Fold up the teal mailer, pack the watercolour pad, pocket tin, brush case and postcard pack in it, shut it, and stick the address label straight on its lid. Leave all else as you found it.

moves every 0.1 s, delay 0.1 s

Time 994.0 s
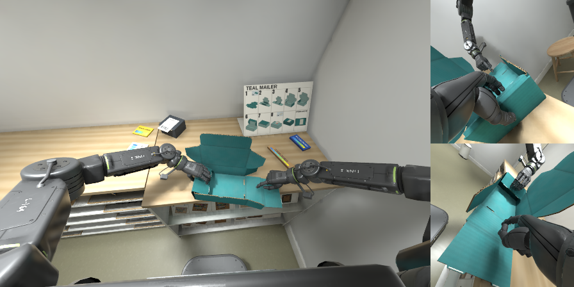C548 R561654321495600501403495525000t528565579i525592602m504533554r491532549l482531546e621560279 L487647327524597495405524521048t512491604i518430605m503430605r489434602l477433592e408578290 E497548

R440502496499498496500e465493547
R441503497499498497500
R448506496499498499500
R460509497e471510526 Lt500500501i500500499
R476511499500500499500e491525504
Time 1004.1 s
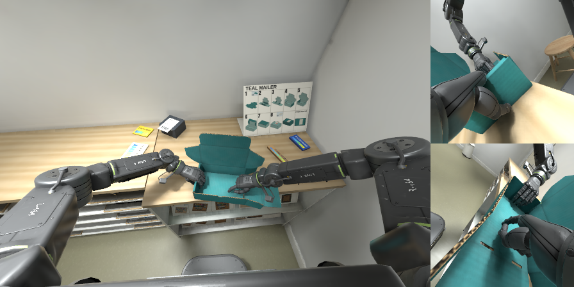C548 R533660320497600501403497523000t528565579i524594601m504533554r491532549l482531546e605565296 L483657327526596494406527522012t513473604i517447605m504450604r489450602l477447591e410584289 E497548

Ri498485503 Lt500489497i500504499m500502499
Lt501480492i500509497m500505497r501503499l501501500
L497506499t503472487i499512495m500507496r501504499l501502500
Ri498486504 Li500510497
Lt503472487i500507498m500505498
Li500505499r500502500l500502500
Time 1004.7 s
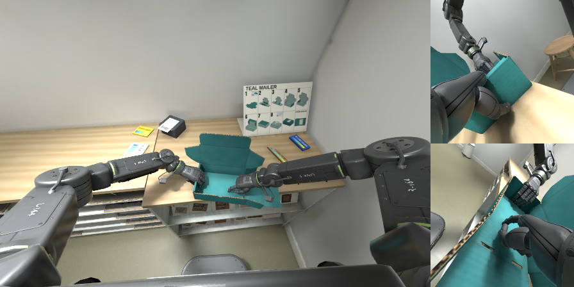C548 R533660320498600500403498523000t528565579i524594601m504533554r491532549l482531546e605565296 L483657328525597494406526522005t513471603i518453603m503454602r490454601l478448591e410584289 E497548

hold
Ri499485504
Lt502474488r500499500l501502500
Ri499484505 Lt502476489i500504499m501503499
Lt501477490i500503499
Ri498483505 Lt501478490r500501500
L497505499499499498500t501478491i500502499l500502500
L497506499500499500500t501479491
L498506499500499502500r500499500
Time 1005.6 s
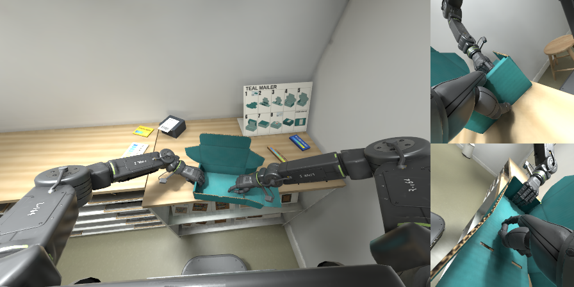C548 R533659320497600501403497523000t528565579i524593602m504533554r491532549l482531546e605565296 L483657328523597495406524523005t513471603i517452604m504454603r490454602l477450592e410583289 E497548

L498507499500499503500
L499507499500499503500t501477490i500506498m500506497r500503499l500502499
L499507499500500503500
Li500508498m500508496r500504498
hold
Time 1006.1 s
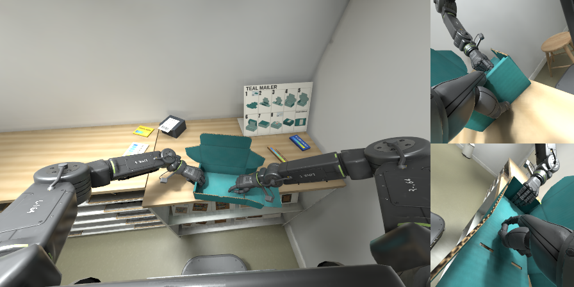C548 R533659320497600501403497523000t528565579i524592602m504533554r491532549l482531546e606565296 L483657328519598496405519523004t513468603i518451604m504452603r490454602l477452591e411582291 E497548

Lt501480492m500509496r501505498l501500500
Lt501481492r501504498
Lt500482493i499506498m500508496
Lt500484493i499505498l500499500
R503503501i499485503e501504498 Lt500485494r500503499
R502498501
R507493501e510501491 Li500505499
R514488501500500498500e516499485
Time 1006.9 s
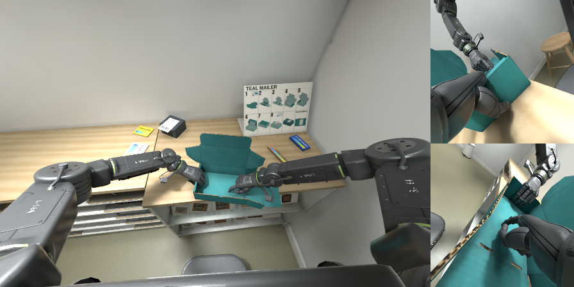C548 R533658320499600500403499523000t528565579i524584604m504533554r491532549l482531546e607565295 L483657327519598496405520523005t513469603i517451604m504453603r490454602l477451591e411582290 E497548

R528486501500500500500i499490502e526500474 Lt502482493i500508497m500503500r500502499l500499501
R541486502500501502500i500505499
R552489501501501503500i501512498 Lt502483493
R557491501501501503500i501514497 L499507498t502484494i500507497m500503499l500501500
R560492501501501503500i501510497 Lt501485494r500502499
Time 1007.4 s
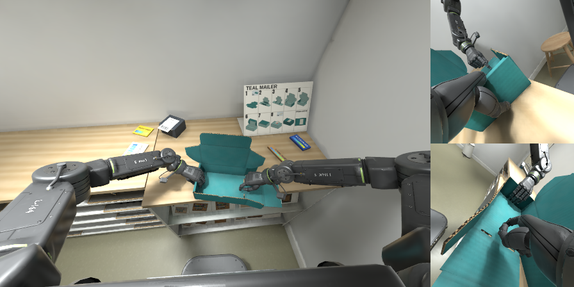C548 R547653321497600501403497523000t528565579i523585604m504533554r491532549l482531546e619564281 L483657327519598496405520523005t513469603i518451604m504452604r490453602l477450592e410581290 E497548

R560493502501501503500
R553494512501501504500i500503499 Lt501486494i499506498l500501500
R545496525501501505500
R536498538501500505500 Li499507498
R531499545502500506500 Lt502485494l501501500
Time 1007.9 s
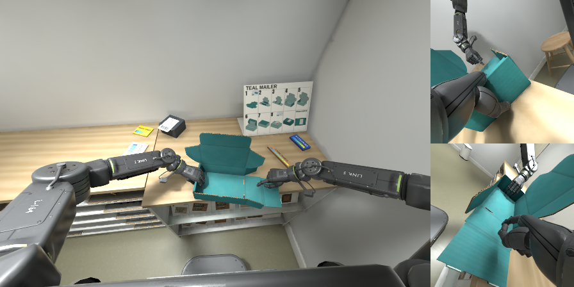C548 R568651326492600502403492525000t528565579i524593602m504533554r491532549l482531546e624566271 L483657327519598496405520523005t513469603i517451604m504452604r489453602l476451592e410581290 E497548

R520499550502501506500
R509498552502503505500
R495499546502503504500
R484500534502503502500 L499507499
R476501522
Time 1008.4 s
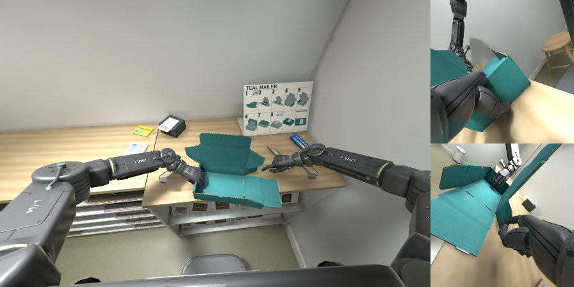C548 R573651346484599504405483527000t528565579i524593602m504533554r491532549l482531546e617572280 L483657327519598496405520523005t513469603i517451605m504452604r489453602l477451592e410581290 E497548

R472501513
R474502507
R478502504
R485501502
hold
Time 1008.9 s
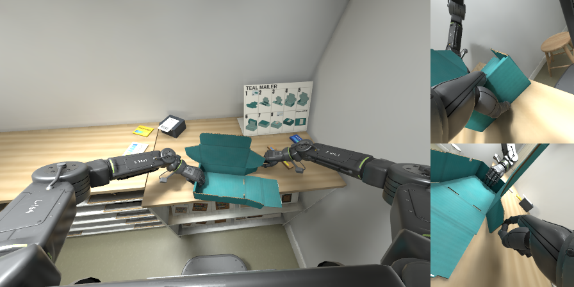C548 R564651350484599505405483527000t528565579i524593602m504533554r491532549l482531546e613573285 L483657327519598496405520523005t513469603i517451605m504452604r489453602l477451592e410581290 E497548

hold
hold
R500500495500500500500t501501499
R503500491
R507501483500500502500t501502499
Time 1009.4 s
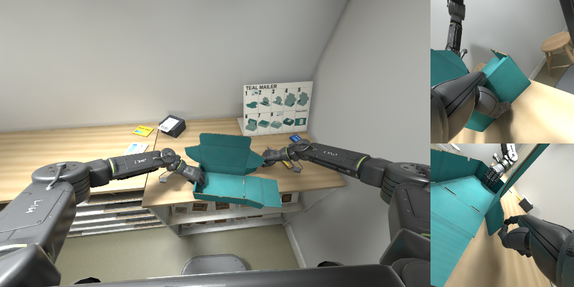C548 R564651350483598505405483528000t527565580i524593602m504533554r491532549l482531546e614573284 L483657327519598496405520523005t513469603i517451605m504452604r489453602l477451592e410581290 E497548

R509502476501500504500
R508503471502500506500
R505503469502500507500t500499500
R500503469502502507500t500499500
R495503470502504507500
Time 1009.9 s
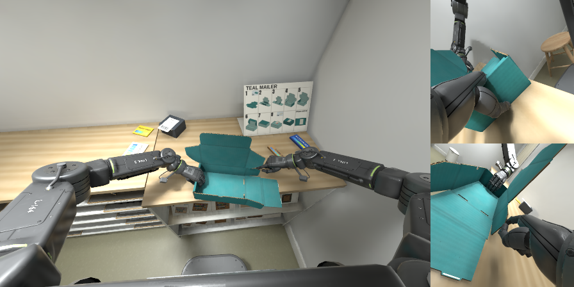C548 R566652339476597507407475528000t528566579i524593602m504533554r491532549l482531546e620573275 L483657327519598496405520523005t513469603i517451605m504452604r489453602l477451592e410581290 E497548

R490502471502508505500i501499500
R486502472501512503500
R483500473500515500500
R480499475499517499500
R479498478498519498500
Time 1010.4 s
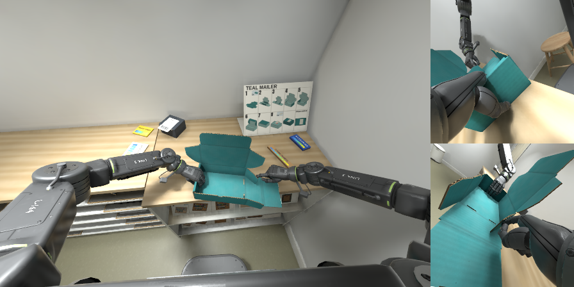C548 R562653329474596512413471540000t528565579i523592602m504533554r491532549l482531546e624572266 L483657327519598496405520523005t513469603i517451605m504452604r489453602l477451592e410581290 E497548

R478498482498520499500i502500500
R478498485499520499500
R478498487499520499500
R478497489499520498500
R478497492498519497500i501501500
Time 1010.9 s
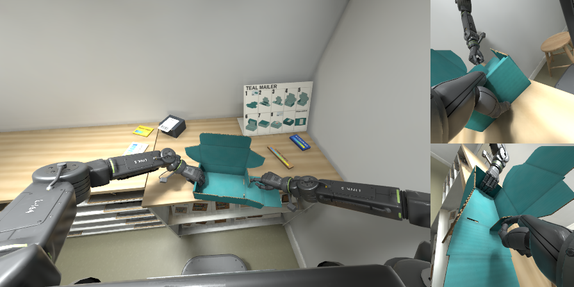C548 R553652322481597517429474566000t528565579i525590602m504533554r491532549l482531546e625569268 L483657328519598496405520523005t513469603i517451605m504452604r489453602l477451592e410581290 E497548

R478497493496519497500
R478498495495519496500i500502500
R478498496495519496500i500503499
R478498499495519496500i500503499
R478497501494519496500i500503499
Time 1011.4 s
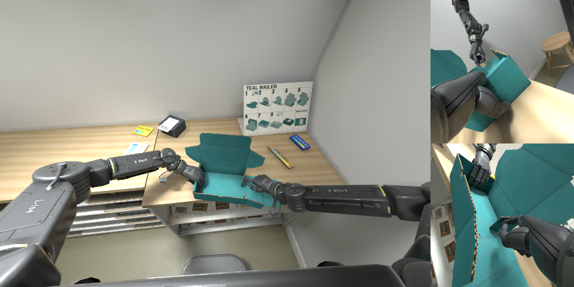C548 R545651320490598516448481584000t528565579i524591602m504533554r491532549l482531546e621571275 L483657328519598496405520523005t513469603i517451605m504452604r489453602l477451592e410581290 E497548

R478497503494518497500
R478497505493518497500
R478497507494519497500i500503499
R479497510494519497500i501502499
R481497512494519498500
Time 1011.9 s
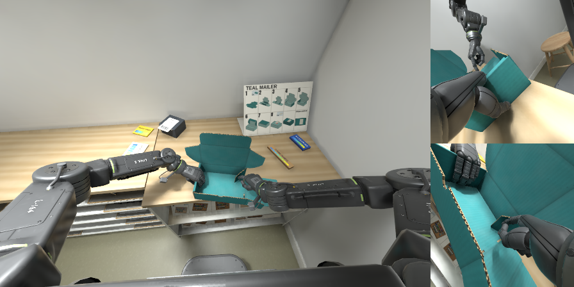C548 R537650322496600509469490595000t528565579i524594602m504533554r491532549l482531546e612575286 L483657328519598496405520523005t513469603i517451605m504452604r489453602l477451592e410581290 E497548

R484498512496516499500
R487498511498513499500i500501499
R491499508
R495499504500504500500
hold
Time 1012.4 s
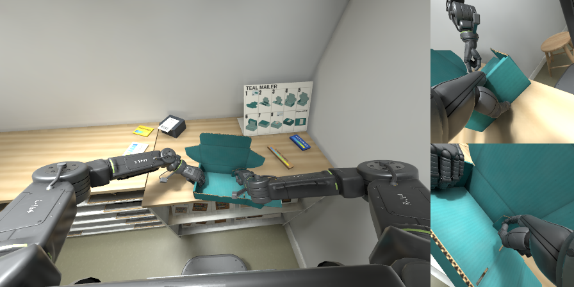C548 R532650326499600505488495599000t528565579i524593601m504533554r491532549l482531546e605578291 L483657327519598496405520523005t513469603i517451605m504452604r489453602l477451592e411581290 E497548

Ri500501500
hold
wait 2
Ri500500499
R500501501
R500502502
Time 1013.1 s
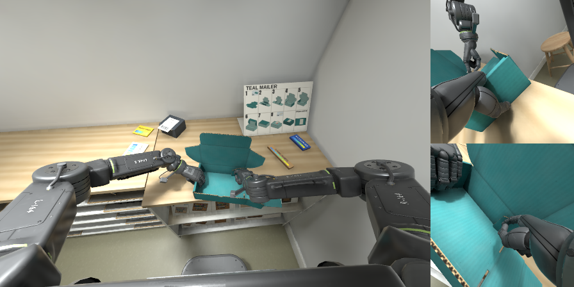C548 R532650326499600505488495599000t528565579i524592601m504533554r491532549l482531546e605579291 L483657327519598496405520523005t513469603i517451605m504452604r489453602l477451592e411581290 E497548

Ri500501500
R500501501
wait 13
Ri500500501
hold
hold
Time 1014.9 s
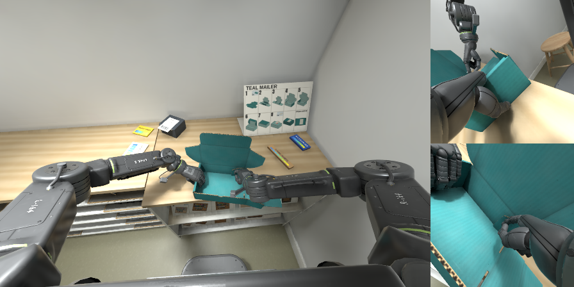C548 R532650326499600505488495599000t528565579i524592602m504533554r491532549l482531546e605579291 L483657327519598496405520523005t513469603i517451605m504452604r489453602l477451592e411581290 E497548

Ri500499500
Ri500498500e501506495
Re504519484
Ri500502499e505530474
Re504537467
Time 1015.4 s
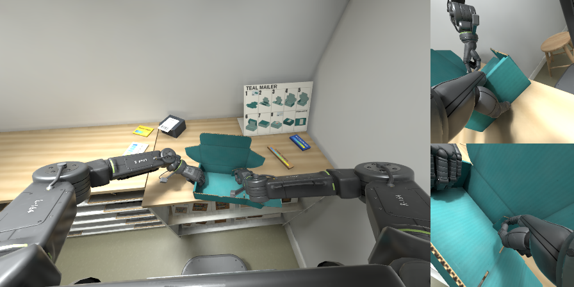C548 R532650326499600505488495599000t528565579i524589603m504533554r491532549l482531546e606583287 L483657327519598496405520523005t513469603i517451605m504452604r489453602l477451592e411581290 E497548

Ri500504498e502539464
R500500500i500504498e498540462
Re494540461
Re490541460
Re486541458
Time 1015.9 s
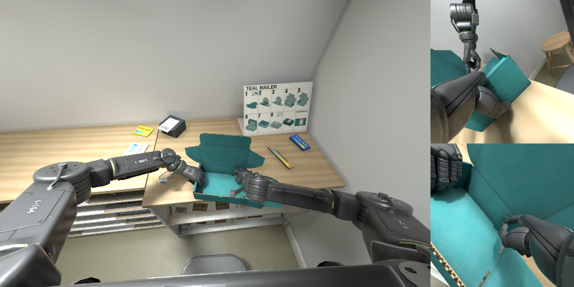C548 R531650326499600505488495599000t528565579i524593601m504533554r491532549l482531546e605600273 L483657328519598496405520523005t513469603i517451605m504452604r489453602l477451592e411582290 E497548

Ri501502500e480541457
Re474540455
R502500500e470537455
R505500497501498499500e481524464
R508499493501494499500i500503498
